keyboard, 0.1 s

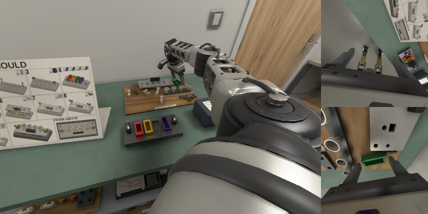R 110 361 696, 26 95 15, -49 0 87, 79. L -341 100 117, 0 100 0, 59 0 80, 110. Base. Head -53 40. Camera 404, 0 64 77, 100 0 0

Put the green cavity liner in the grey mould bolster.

R> f3
